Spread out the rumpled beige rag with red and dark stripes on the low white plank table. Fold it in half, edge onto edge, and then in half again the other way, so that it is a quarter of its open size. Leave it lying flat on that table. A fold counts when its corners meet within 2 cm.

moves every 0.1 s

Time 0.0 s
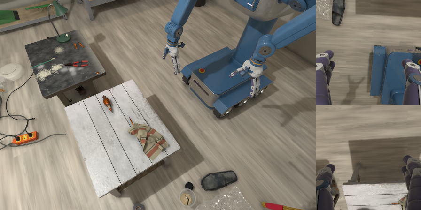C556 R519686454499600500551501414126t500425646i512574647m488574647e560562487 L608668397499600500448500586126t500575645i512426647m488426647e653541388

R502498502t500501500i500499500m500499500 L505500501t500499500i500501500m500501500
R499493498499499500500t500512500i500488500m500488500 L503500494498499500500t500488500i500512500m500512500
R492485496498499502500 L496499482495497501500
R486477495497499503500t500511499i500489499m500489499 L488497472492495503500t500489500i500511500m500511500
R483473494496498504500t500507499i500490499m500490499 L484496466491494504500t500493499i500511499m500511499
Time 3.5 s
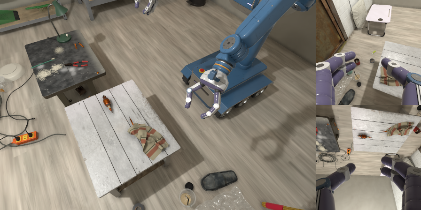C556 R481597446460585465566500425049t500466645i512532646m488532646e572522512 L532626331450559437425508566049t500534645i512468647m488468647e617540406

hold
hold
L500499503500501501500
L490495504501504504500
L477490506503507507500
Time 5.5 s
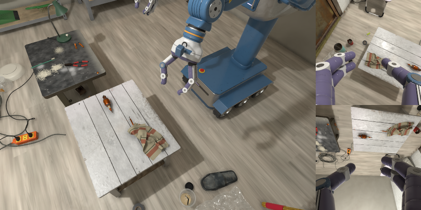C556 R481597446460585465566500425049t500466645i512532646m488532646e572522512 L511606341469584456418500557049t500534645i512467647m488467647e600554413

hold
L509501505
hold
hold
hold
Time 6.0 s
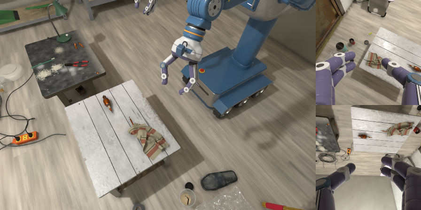C556 R481597446460585465566500425049t500466645i512532646m488532646e572522512 L512605341471585456417501556049t500534645i512467647m488467647e600554413

hold
R502500500 L508501505
R502503500e483517494 L508504505e491531495
R502507501e483520494 L508508505e491535495
R502510501e484524494 L508512505e491539495
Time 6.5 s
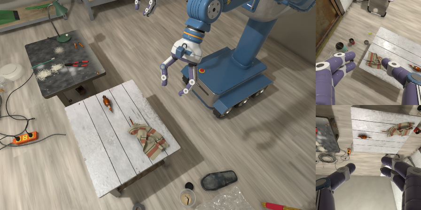C556 R481599446460585465566500425049t500466645i512532646m488532646e572524512 L512607341471585456417501556049t500534645i512467647m488467647e600556413

R502513501e484527494 L508514505e491541496
R502516501e484531494 L509518506e491545496
R502519501e484534494 L509521506e492548496
R502522500e484535494 L508523505e491549496
R502524500e483535493 L508525505e492547495
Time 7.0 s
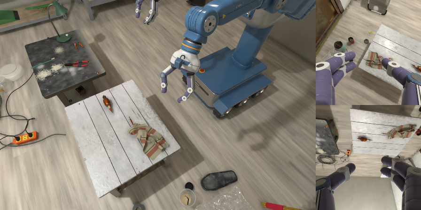C556 R481610446460585465566500425049t500466645i512532646m488532646e572533512 L512618341471585456417501556049t500534645i512467647m488467647e600566413

R502526501e483535493 L508527505e492547496
R502524501e484535494 L508525505e492548495
R502522501e484534494 L507523504e491549495
R502520501e485533494 L507521504e491548495
R502520501e485533494 L508521505e492546496
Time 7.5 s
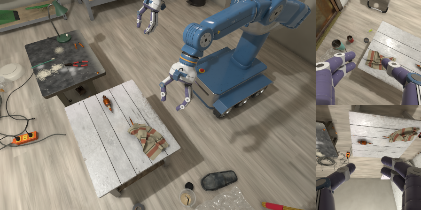C556 R481622446460585465566500425049t500466645i512532646m488532646e572544511 L512630341471585456417500556049t500534645i512467647m488467647e600577413

R502520501e485534495 L508521505e492547496
R502520501e485534495 L507522505e492548496
R502522500e485534494 L507523504e491549496
R502521500e485534494 L507522504e492547496
R501519501e485533495 L507520504e492546496
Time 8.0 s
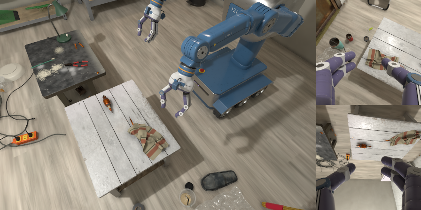C556 R481634446460585465566500425049t500466645i512532646m488532646e571556511 L512641341471585456417501556049t500534645i512467647m488467647e600588413

R502521501e485534495 L507522505e492547496
R502521501e486534495 L507522505e492547496
R502522500e486534494 L506523504e492547496
R501519501e486533495 L507521504e492546496
R501521501e486533495 L507522504e492546496
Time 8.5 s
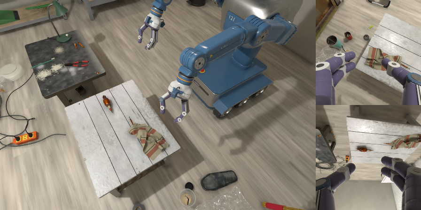C556 R481645446460585465566500425049t500466645i512532646m488532646e571567511 L512653341471585456417501556049t500534645i512467647m488467647e599600413

R502521501e486533495 L507521504e493545496
R502521501e486533495 L506521504e493545496
R502520500e487532495 L506521504e493545496
R502519501e486532495 L506520504e493544496
R502520501e487532495 L507520504e493543497
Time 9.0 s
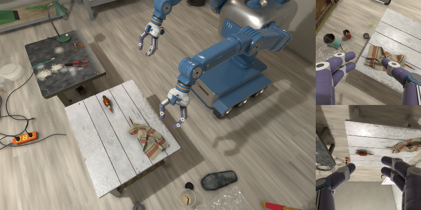C556 R482656446460585465566500425049t500466645i512532646m488532646e571579511 L512664341471585456417500556049t500534645i512467647m488467647e599612413

R501521501e486533495 L507522504e493543497
R501521500e486533495 L506522504e493543497
R501520500e487531495 L506521504e493543497
R502519501e488531495 L506520504e493542497
R502518501e488531496 L506519504e493542497
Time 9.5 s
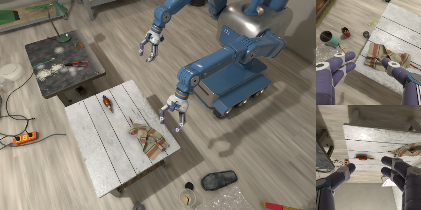C556 R481666446460585465566500425049t500466645i512532646m488532646e571590511 L512673341471585455417500556049t500534645i512467647m488467647e599623413

R502519501e488531495 L506520504e494542497
R501521501e487531495 L506522504e494541497
R501520501e487531495 L506521504e494541497
R501519501e488531495 L506520504e494541497
R502518500e488531496 L506519504e494541497
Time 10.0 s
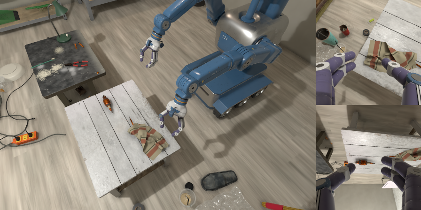C556 R481677446460585465566500425049t500466645i512532646m488532646e571600511 L512685341471585455417500556049t500534645i512467647m488467647e599634413

R502520500e488531495 L506521504e494541497
R501520500e488531495 L506521504e494541497
R501520501e488531496 L506521504e494541497
R501520501e489531496 L506521503e494542497
R502520501e489531496 L505522503e494541497
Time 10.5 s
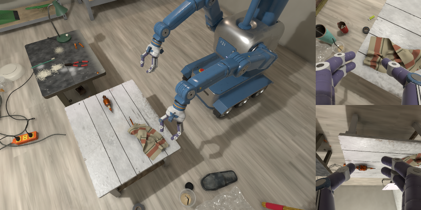C556 R481688446460585465566500425049t500466645i512532646m488532646e571611511 L512696341471585455417501556049t500534645i512467647m488467647e599646413

R501520501e489530496 L506521503e495540497
R501519501e489531496 L506519504e495540497
R501516501e489530496 L505516504e494542497
R502512501e490527496 L505513504e494540497
R501509500e490522496 L506510503e495533497
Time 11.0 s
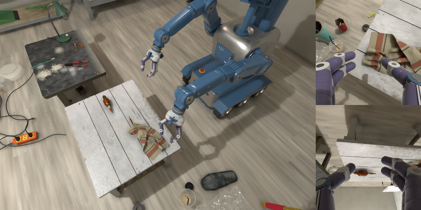C556 R482697446460585465566500425049t500466645i512532646m488532646e571621512 L512704341471585456417501556049t500534645i512467647m488467647e598658412

R501505500e489516495 L506506503e495524497
Re489512495 Le495519498
hold
hold
hold
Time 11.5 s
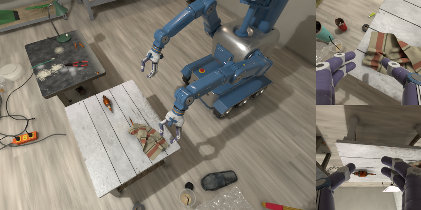C556 R482697446460585465566500425049t500466645i512532646m488532646e571623512 L512705341471585455417501556049t500534645i512467647m488467647e598660412

L505505503495497500500t500495500i500505500m500505500
L504510503491494499500
L503513503489493498500i500505500m500505500
L503515501489493498500t500497500
L503517501488493498500t500492498i500506499m500506499
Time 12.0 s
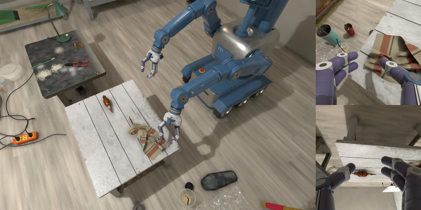C556 R482697446460585465566500425049t500466645i512532646m488532646e571623512 L512711340478577440412511546039t500529645i512473646m488473646e596658416

L503517502488494498500t500497500i500502500m500502500
L502516502490494499500t500501500i500499500m500499500
L503515502492494500500
L504516502494494500500
L505516503496494501500
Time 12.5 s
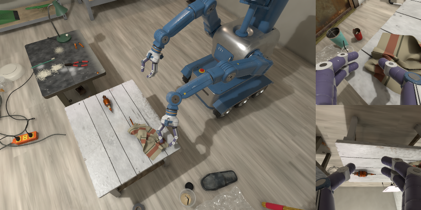C556 R482697446460585465566500425049t500466645i512532646m488532646e571623512 L511720340486568428408518534038t500528645i512473646m488473646e592665420

L505515503497495501500
L505514503498496500500
L505512503499496500500
L506509503500497500500
hold
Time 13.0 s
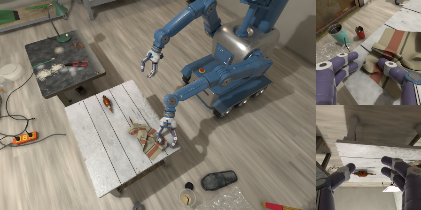C556 R482697446460585465566500425049t500466645i512532646m488532646e571623512 L511725340491566425405518527037t500527645i512473646m488473646e590675420

Lt500501501
hold
Lt500502501
Lt500503501
Lt500503502
